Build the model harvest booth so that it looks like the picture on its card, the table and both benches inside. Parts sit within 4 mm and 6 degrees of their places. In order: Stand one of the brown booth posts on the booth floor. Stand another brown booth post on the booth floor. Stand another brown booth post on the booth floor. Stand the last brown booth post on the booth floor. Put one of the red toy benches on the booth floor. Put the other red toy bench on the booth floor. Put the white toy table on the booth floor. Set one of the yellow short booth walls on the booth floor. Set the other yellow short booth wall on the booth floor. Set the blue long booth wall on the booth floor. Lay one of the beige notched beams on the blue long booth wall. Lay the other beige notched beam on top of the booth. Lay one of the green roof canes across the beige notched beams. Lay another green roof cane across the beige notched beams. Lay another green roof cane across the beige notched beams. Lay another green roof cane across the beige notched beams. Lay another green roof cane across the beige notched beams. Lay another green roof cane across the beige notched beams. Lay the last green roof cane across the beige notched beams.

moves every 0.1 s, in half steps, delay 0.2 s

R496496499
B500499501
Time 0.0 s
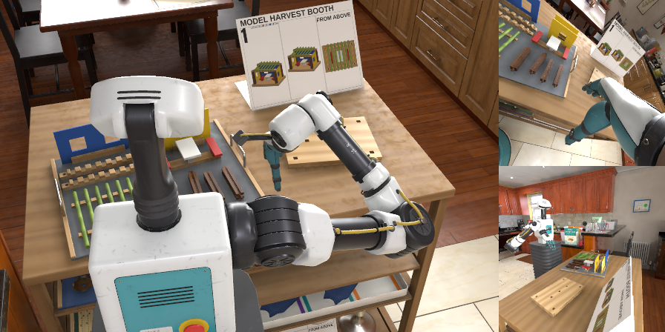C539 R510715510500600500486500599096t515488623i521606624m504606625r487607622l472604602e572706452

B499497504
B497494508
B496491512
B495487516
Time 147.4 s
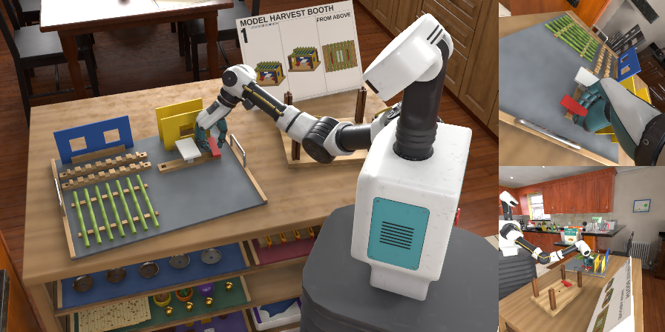C539 R468754586500600497407499463019t516528624i521562625m504561625r487559622l472558610e546720545

R502466494
R503454493
R506448492500498500500
R515444491500496500500
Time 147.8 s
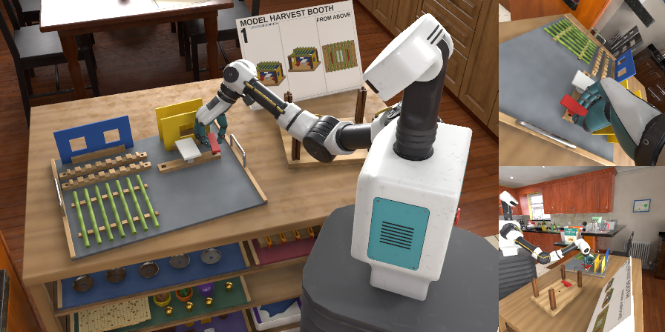C539 R469746585500600497407499463019t516528624i520562625m504561625r487559622l472558610e546719546

R526444493501494498500
R538448494500490497500
R550450499500486497500t499520494
R561456500501482498500
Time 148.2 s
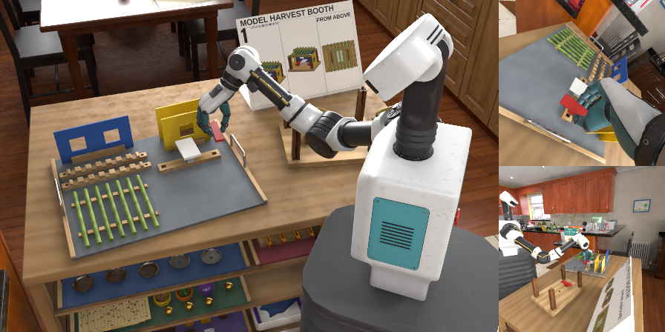C539 R475735584501600497410500457019t516528624i520562625m504561625r487559622l472558610e549717549

R569460504501480498500
R572464506501480498500
R566466507500482497500
R556472504498484499500
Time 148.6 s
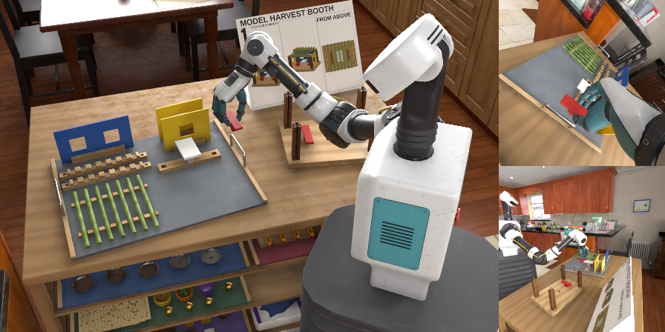C539 R487729586502600499415501447019t516528624i520562625m504561625r487559622l472558610e560714556

R546478503500486500500
R534484499501490498500
R522488498500494497500
R511492499
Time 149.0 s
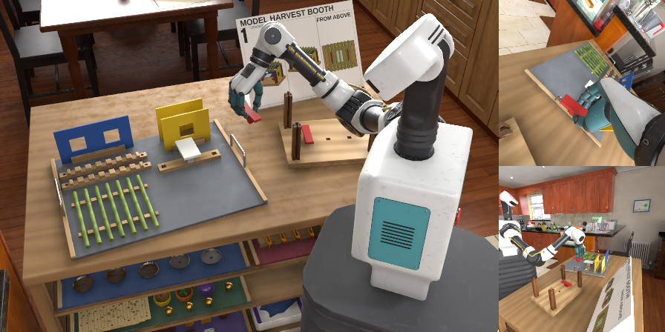C539 R497724587503600500421502438019t516528624i520562625m504561625r487559622l472558610e569710561

hold
hold
R501496496
hold
hold
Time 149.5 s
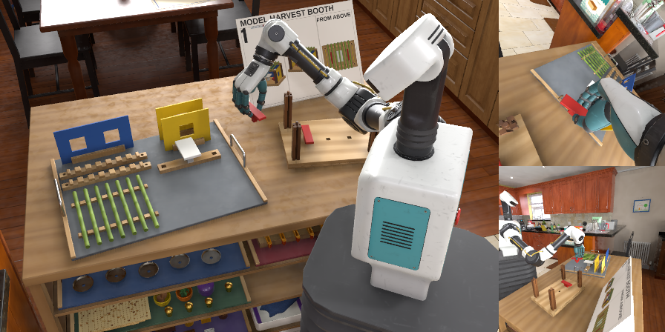C539 R499724587504600499422502437019t516528624i520562625m504561625r487559622l472558610e570709562

B500500492
B500500478
B500500464
B500500451
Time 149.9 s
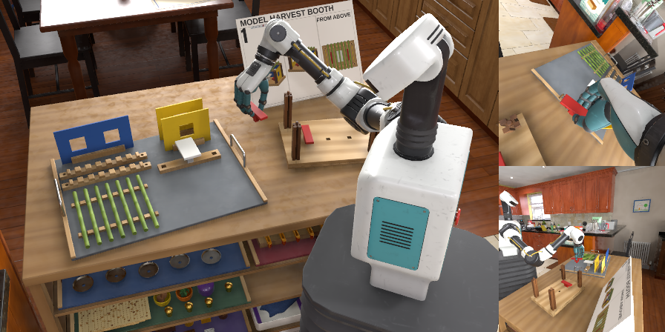C539 R503724589504600499420503440019t516528624i520562625m504561625r487559622l472558610e574709561

B500500441
B500500433
B500500429
B500500429
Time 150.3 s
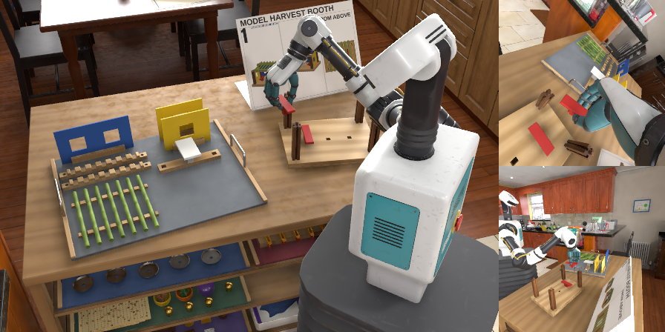C539 R533724599504600498410503457019t516528624i520562625m504561625r487559622l472558610e594709559

B500500432
B500500440
B500500449
B500500461
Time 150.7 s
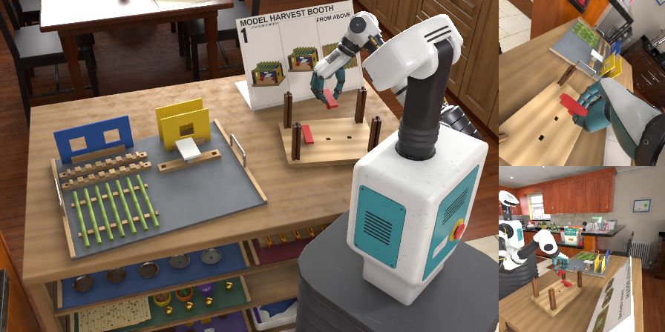C539 R561724603503600498404502474019t516528624i520562625m504561625r487559622l472558610e616709551

B500500476
hold
hold
Rt498520494i500489497
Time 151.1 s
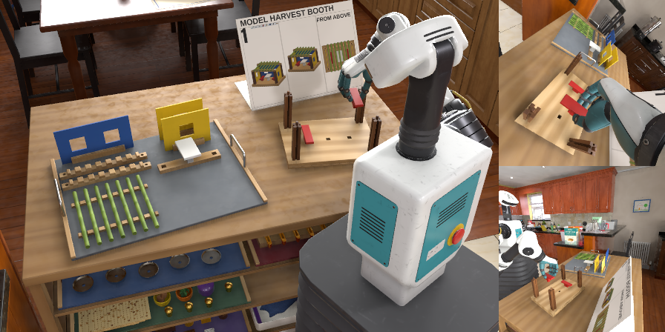C539 R573724603503600497402502481019t516528624i520562625m504561625r487559622l472558610e625709547

hold
hold
hold
R500502497
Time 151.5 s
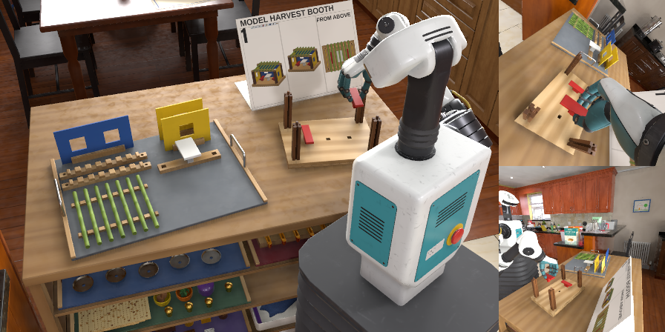C539 R573724603503600497402502481019t515528624i521562625m504561626r487559622l472558610e625709547

R500510497499500502500
R497520498496498502500
R498530499494498501500
R497542498494496501500
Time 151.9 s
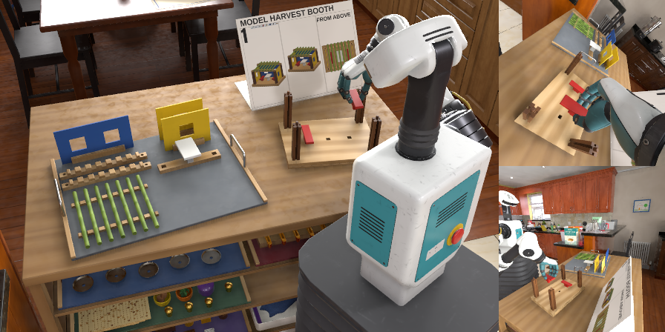C539 R573727603502600495402501480019t515527624i521562625m504561626r487559622l472558610e624710547

R498550496493496502500
R498554499495496503500
R497552500496496502500
R497544500497498500500
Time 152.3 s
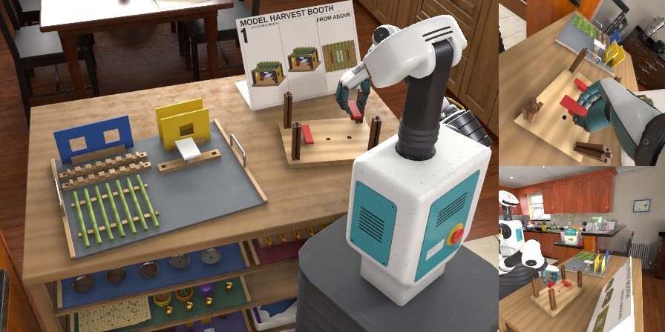C539 R572739603501600491403499478019t515527624i521562625m504561626r487559622l472558610e622714545

R498538499497498500500
R501528496
R501522496
R500516497
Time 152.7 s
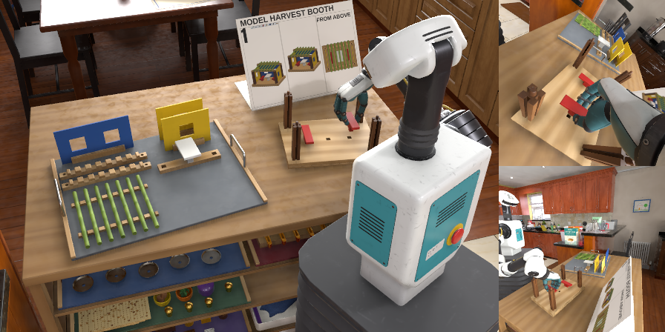C539 R572747603501599489403498477019t515527624i521562625m504561626r487559622l472558610e619716544

R498510499t500520493m499494497
R497506498
hold
R500498497
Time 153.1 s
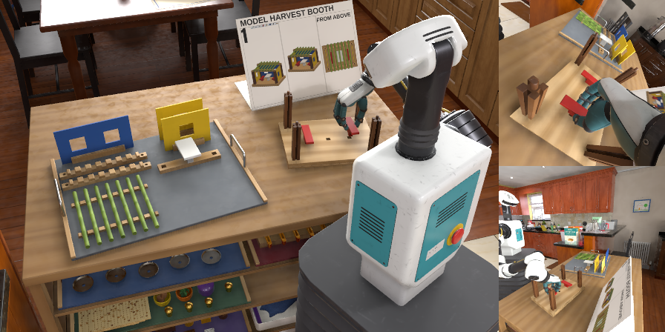C539 R572750603501599489403498477019t515528624i521562626m503561625r487559622l472558610e619718544

hold
hold
R500496497
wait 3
R500498497
R500500497
R500502497
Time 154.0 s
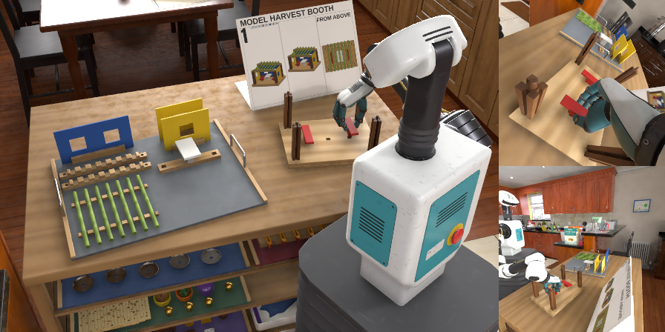C539 R572750603501599489403498477019t515528624i521562626m503561625r487559622l472558610e618718544

R500502497
hold
hold
R501496496
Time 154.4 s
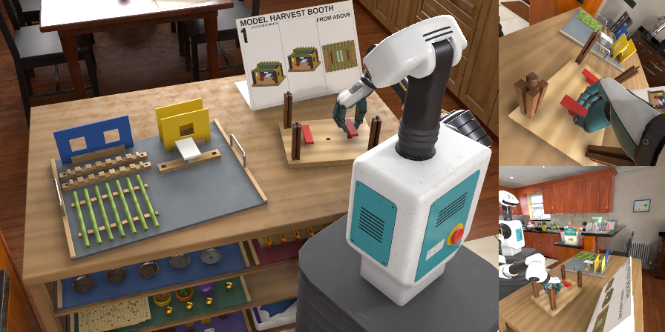C539 R572752604501599489403498477019t515528624i521562626m503561625r487559622l472558610e618718543

hold
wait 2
R500498497
R500500497
R500502497
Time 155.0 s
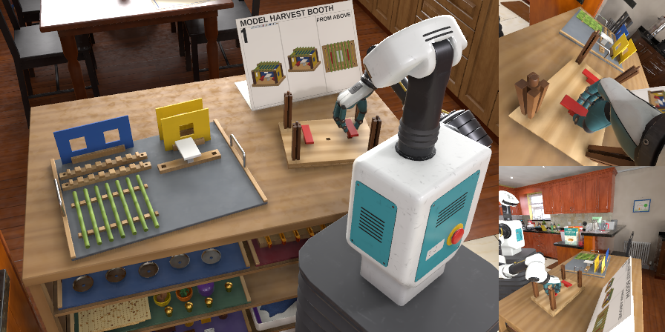C539 R572752603501599489403498477019t515528624i521562626m503561625r487559622l472558610e618718543

R500504497
R501504496
R501504496
R502504497
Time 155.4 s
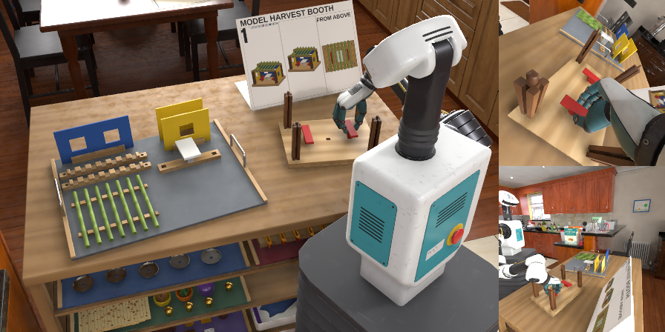C539 R572753603501599489403498477019t515528624i521562626m503561625r487559622l472558610e618718543

R502504497
R501504496
R501506496
R501506496
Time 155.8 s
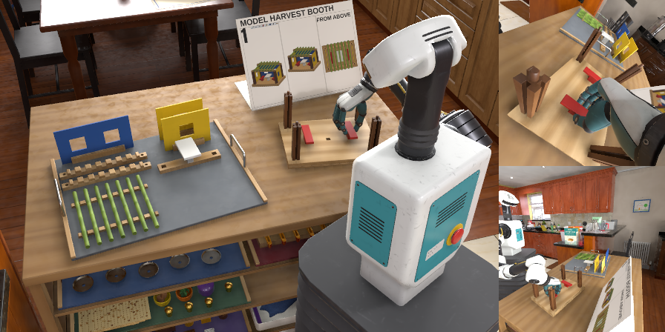C539 R572754603500599489403498477018t515528624i521562626m503561625r487559621l472558610e618719543

R500496497t499519494i500488495m501495498r501498500
hold
R501496498
hold
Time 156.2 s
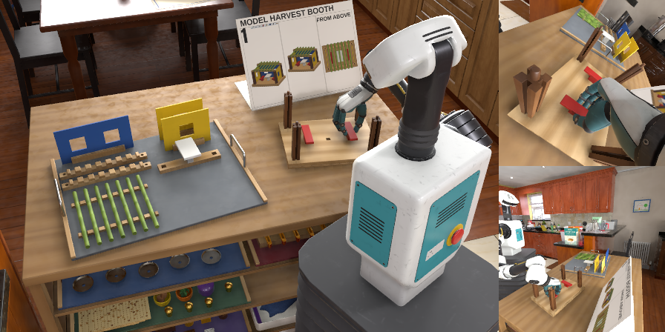C539 R572755603501599489403498477019t515528624i521562625m503561625r488559622l472558610e618719543

hold
hold
Rt499518495i499488496r500497499
Rt500509498i500494498m500497499r500498499
Rt500499500i500501500m500501500r500501500
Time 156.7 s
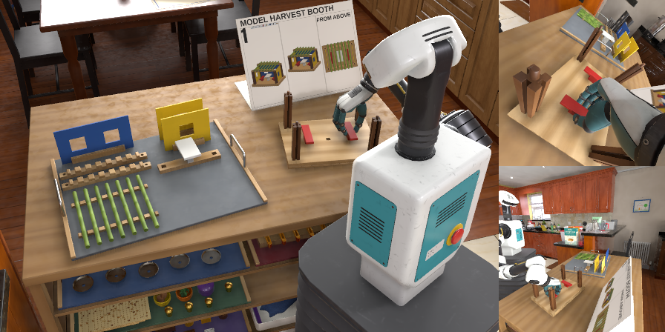C539 R572755603501599489403498477019t515528624i521562625m504561625r488559622l472558610e618719543

Rt500498500i500503500m500503500r500503500l500503500
Rt500496500i500504500m500504500r500505500l500505500
Rt499489500i500511500m500510500r500513500l500513500
Rt500492500i500511500m500512500r500511500l500517500
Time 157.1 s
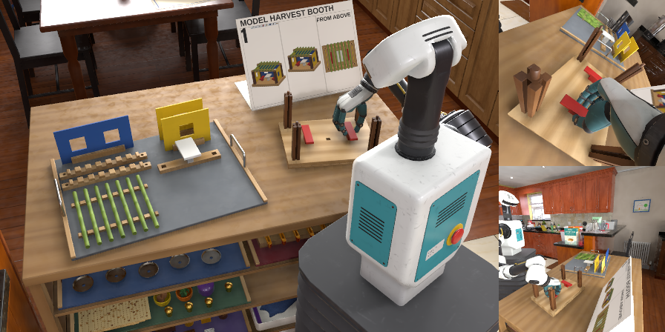C539 R572755604501599489403498477024t516525624i521565625m503564625r488562622l472560610e618719543

Ri500507500r500510500
Rl500508499
Rt500501500
hold
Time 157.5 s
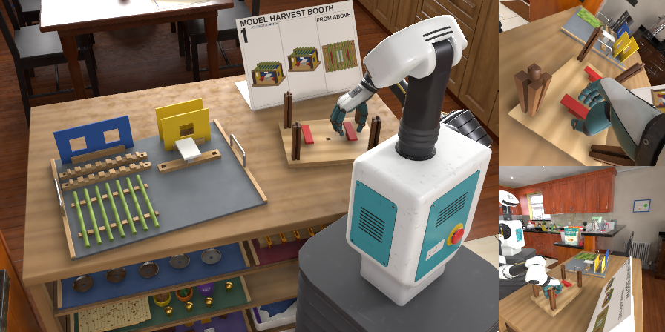C539 R572755603501599489403498477043t515517624i521575625m503576625r488575622l472577609e618719543

hold
R501492496
R499488494m501500500
R498480496
R495472496t500499500i500501500r500501500
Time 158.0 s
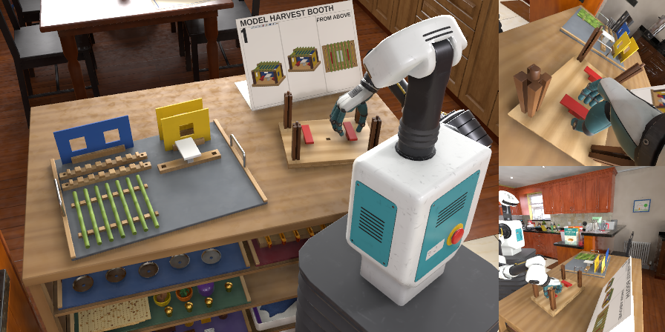C539 R572754603501599489403498477042t515519624i521575625m503576625r488576622l472578609e618719543

R494460495500502500500
R488454493t500494500i500506500m500505500r500506500l501504500
R482446493500502500500
R478444492500506500500t500494500i499505500m500506500r500505500l500506500
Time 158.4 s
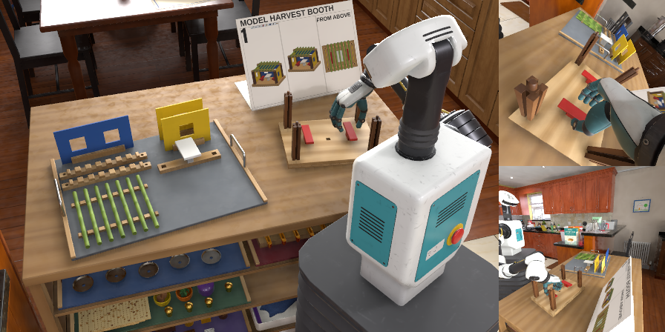C539 R571748603501599489403498477043t515518624i522576625m504576625r488577622l472578609e619717544

R471446495502510501500t500494500i499505500m500506500r500505500l500506500
R467448497503514500500r500505500l500505500
R466452498503520500500t500495500i500505500m500505500r500505499l500505500
R464458500504524498500t500496500i500504500m500504500r500504499
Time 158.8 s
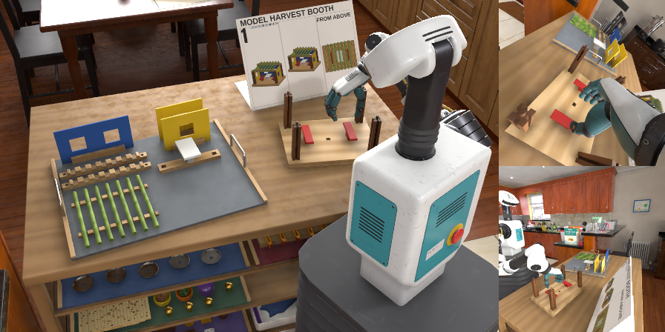C539 R566737602500599490402498482058t515510624i521584625m504584625r488584622l472586609e617716545

R466462501506526499500
R466462504506528499500
R468464502506528499500
R468468502503526500500
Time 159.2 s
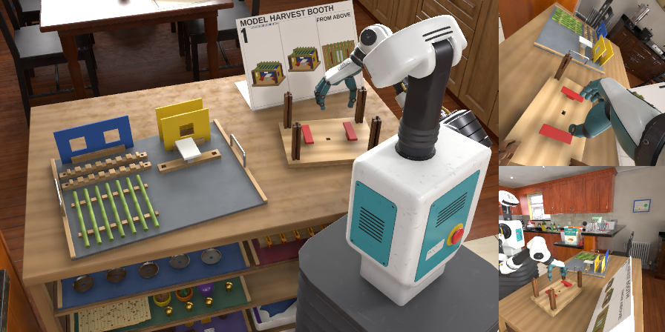C539 R558729603499600493400499500067t515506624i521588625m504588625r487589621l472590609e613716546

R472474500503522500500
R477478500503518500500
R486482499503512500500
R491488498503506500500
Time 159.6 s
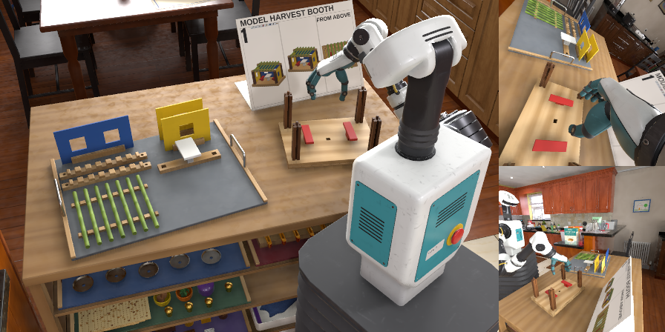C539 R552723604498600495402499519067t515506624i521588625m504588625r488589621l472590609e608718546

R497492498
hold
hold
hold
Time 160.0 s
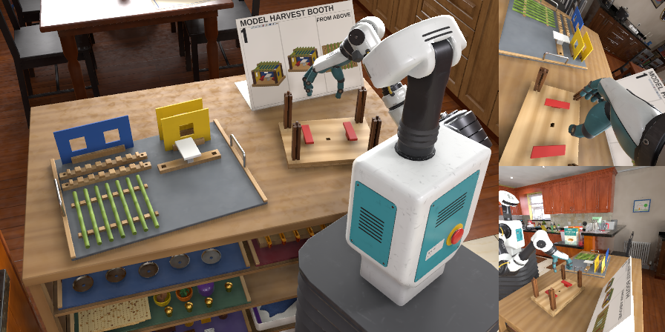C539 R550722605498600497403499523067t515506624i521588625m504588625r488589621l472590609e606718546

B500500503
B500500512
B500500525
B500500539
B500500550
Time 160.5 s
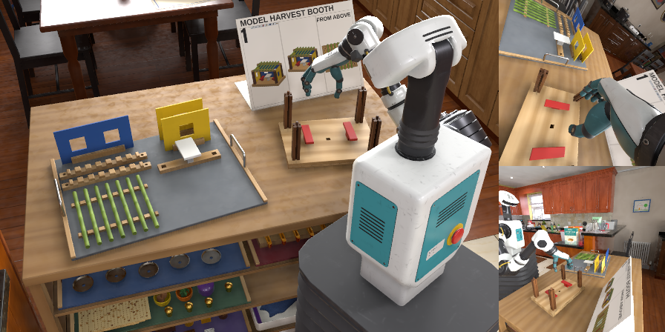C539 R547722604498600497402499520067t515506624i521588625m504588625r488589621l472590609e602718547

B500500559
B500500566
B500500571
B500500575
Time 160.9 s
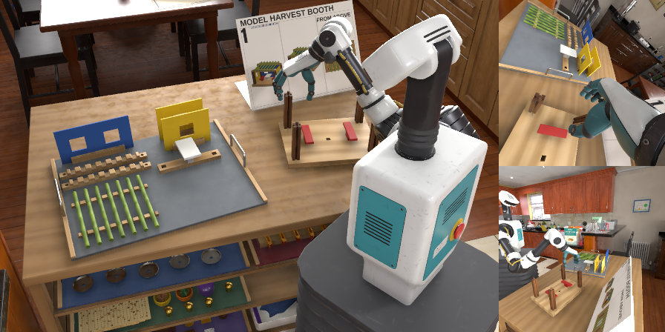C539 R521722599499600496400499504067t515506624i521588625m504588625r488589621l472590609e584718551

B500500575
B500500572
B500500565
R501496496 B500500559
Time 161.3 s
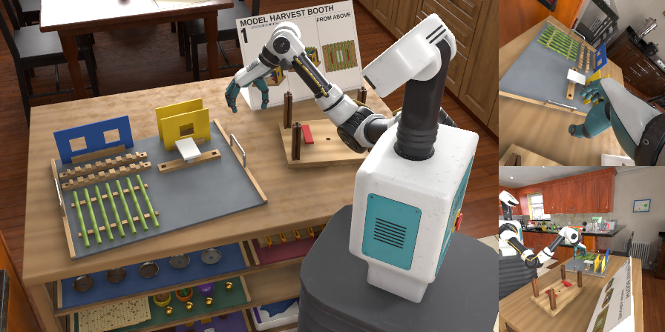C539 R484722582500600496402499479067t515506624i521588625m504588625r488589621l472590609e560718552

B500500549
B500500537
B500500525
B500500511
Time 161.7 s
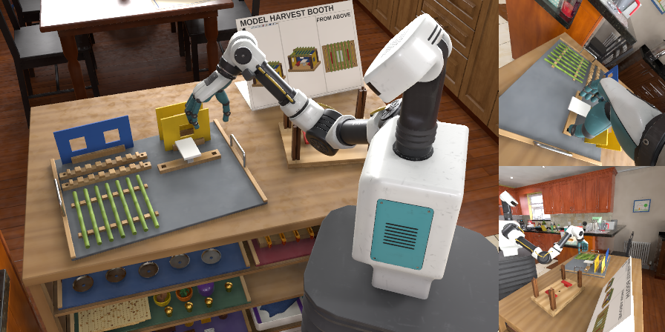C539 R464722567501600496407499464068t515506624i521588625m504588625r488589621l472590609e544718550

hold
hold
hold
hold
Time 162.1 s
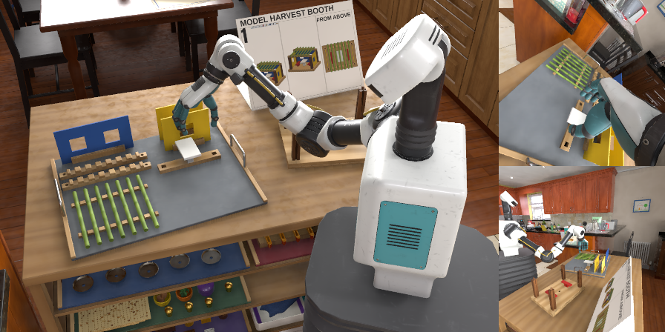C539 R462722565501600496407499462068t515506624i521588625m504588625r488589621l472590609e542718549

hold
R497500500
R493506505
R487514513
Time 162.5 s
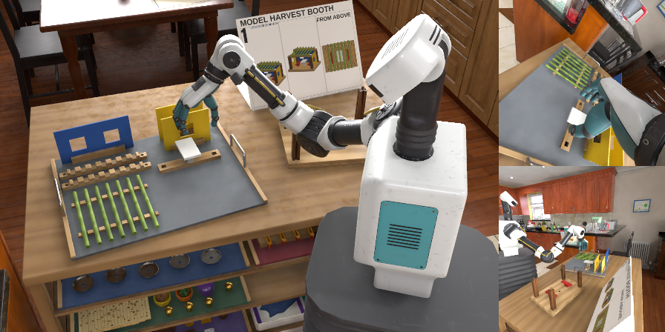C539 R462722566501600496407499463068t515506624i521588625m504588625r488589621l472590609e541718549

R482520519
R476528527
R472534532
R472540532
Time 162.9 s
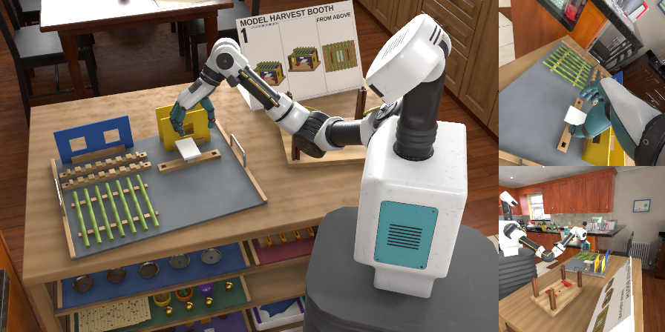C539 R458727570501600496407499463068t515506624i521588625m504588625r488589621l472590609e538717547

R473540527
R480536522
R486534514
R493528509
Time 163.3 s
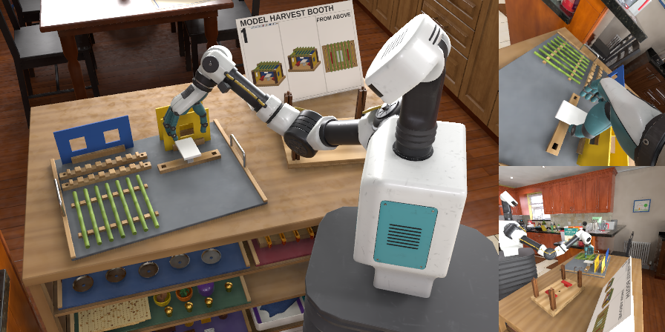C539 R452736577501600496407499462068t515506624i521588625m504588625r488589621l472590609e532715545

R498520503
R500512500
R500508497
R500502497
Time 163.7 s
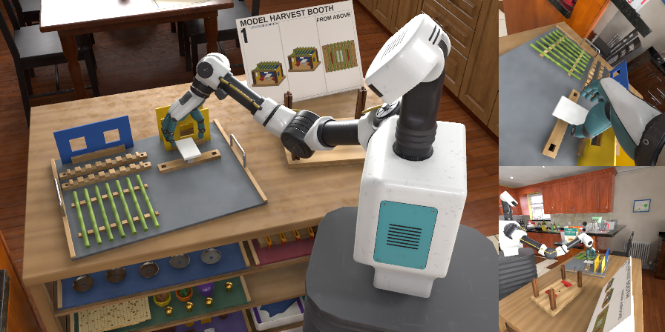C539 R451742579501600496407499463068t515506624i521588625m504588625r488589621l472590609e532715544

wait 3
R501496498
R501500498
R501504498
R502508497501498498500
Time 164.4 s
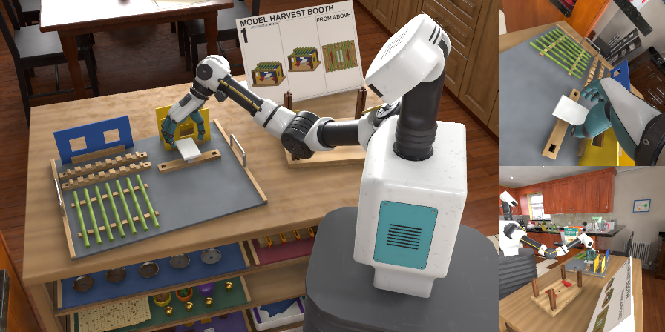C539 R450743579501600496407499463068t515506624i521588625m504588625r488589621l472590609e531715544

R502508497
R500506497
R501508498
R501508498
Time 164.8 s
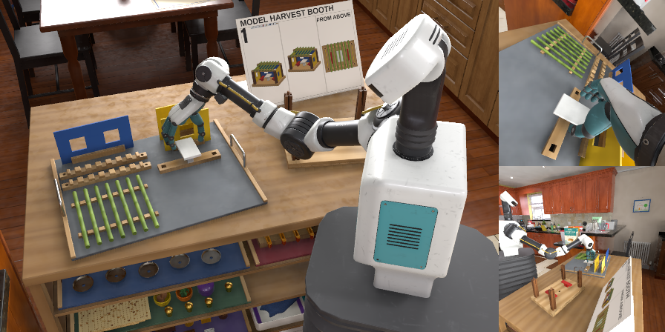C539 R450745579502600497408500462068t515506624i521588625m504588625r488589621l472590609e531715544

R503508500
R501506498
R501508498
R502508497
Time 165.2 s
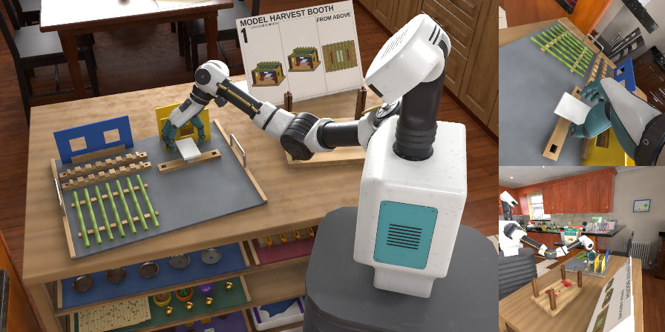C539 R450748579501600497408500462068t515506624i521588625m504588625r488589621l472590609e531716543

R502504497
R502500497
R502500497
hold
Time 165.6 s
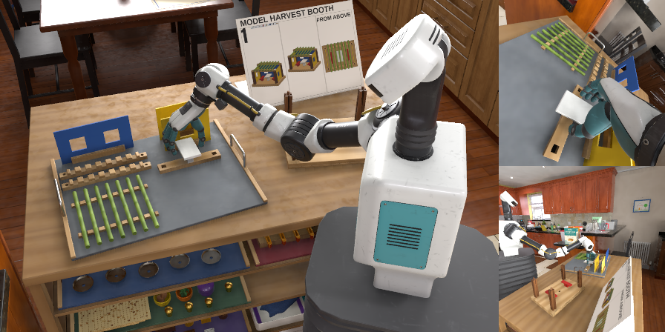C539 R450750579501600497408500462068t515506624i521588625m504588625r488589621l472590609e531716543

hold
hold
R500494497t500507500i500495500m500495500r500494500l500496500
R498492496
Ri500495500m500495500r500494500l500496500
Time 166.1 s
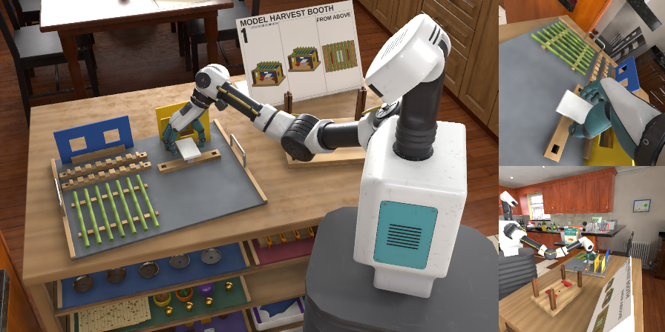C539 R450750579501600497408500462065t515507624i521587625m504587625r488587621l472589609e531716543

Rt500505500i500495500m500495500r500495500l500495500
R502494497t500504500i500495500m500495500r500495500l500495500
Rt500504500i500495500m500495500r500495500l500495500
Rt500499500i500495500m500495500r500495500l500495500
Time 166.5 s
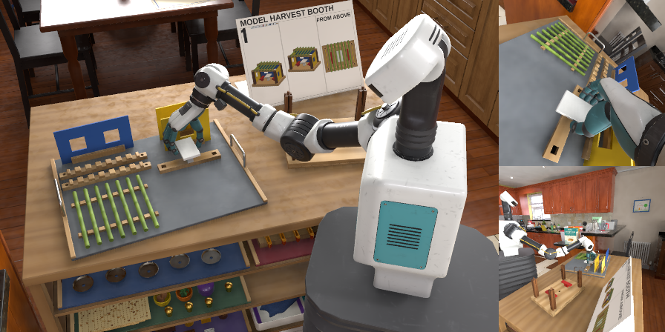C539 R450749579501600497408500462051t515514624i521580625m504580625r488579621l472581609e531716543

Ri501500500m500495500r500500501l500495500
Rt500508500i500498500m500499500r500500501
Rt501517498i500495499r500498500
R504496498t501523496i500490499m500498499
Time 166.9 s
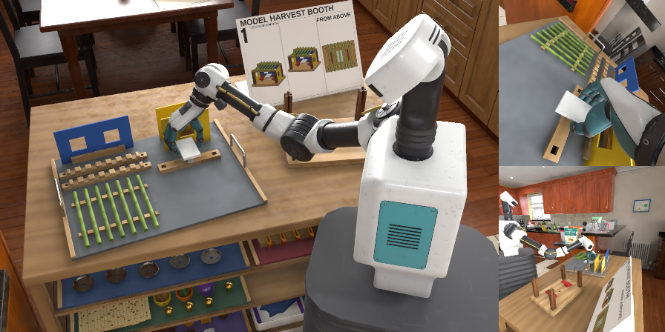C539 R450749579501600497408500462050t515513624i521578625m504577625r487578622l472576609e531716543

Rm500495499
Rt500520496i500487498m500492498r500496499l500498500
hold
hold
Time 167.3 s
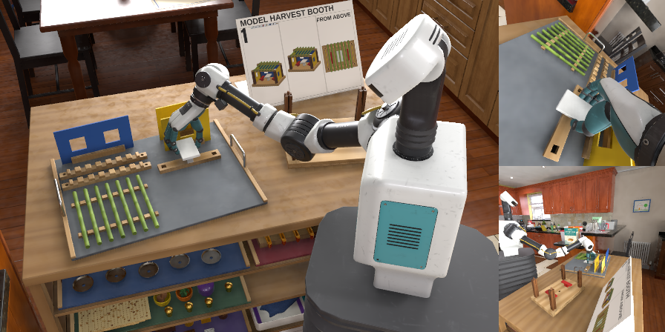C539 R450749579501600497408500462047t516516624i521578625m504578625r487578622l472575609e531716543

R504496498
hold
hold
R504494498
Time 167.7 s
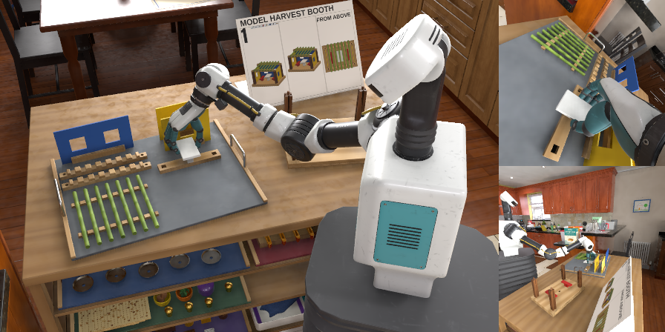C539 R450749579501600497408500462047t516516624i521578625m504578625r487577622l472574609e532716543

hold
R504492498
R502490497500500500500
R502486497
R504478498
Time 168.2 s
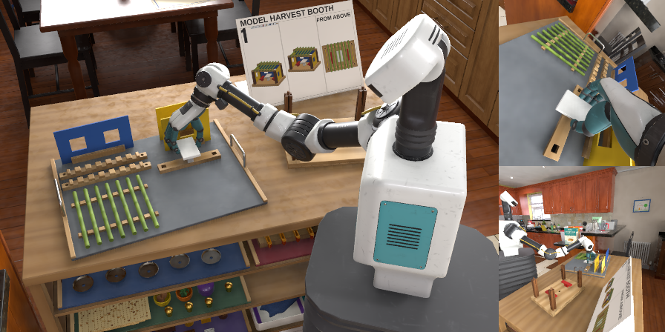C539 R450749579501600497408500462047t516516624i521578625m504578625r487577622l472574609e532716544

R505470497
R505458494
R504450488
R513444487500496500500
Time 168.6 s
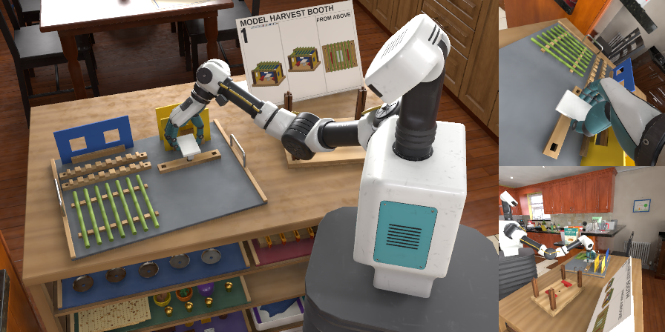C539 R451745579501600497408500462047t516516624i521578625m504578625r487577622l472574609e532715544

R523444488500494500500
R536446490500492500500t499521496m500494499r501497500
R549450490499488502500
R560456492499484502500
